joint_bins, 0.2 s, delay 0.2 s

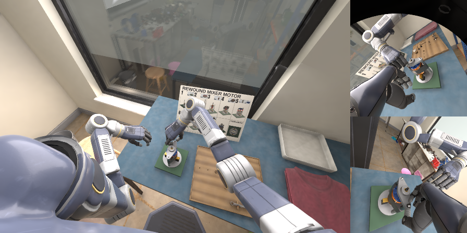R joints -28 53 -17 35 50 -95 -100, 424 146 132, 0 0 -100, -76 65 0, 7, tips 17 31 107, 18 63 108, 6 43 74, -10 40 66, -21 39 60. L joints 48 8 -2 99 52 -114 -89, 350 286 154, 10 -18 -98, -46 87 -21, 19, tips 15 -30 125, 21 -64 125, 4 -65 126, -12 -65 122, -28 -67 109. Torso joints 708. Base. Camera 105 28 764, 60 22 -77, 34 -94 0

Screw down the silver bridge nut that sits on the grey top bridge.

128 128 128 128 128 128 128 5 128 127 127 129 126 127 128 128 128 128 128 128 128 128 128 128 128 128 128 128 128 128 51 128 128 128 128 128 128 128 128 128 128 128 128 128 128 128 128 128 128 128
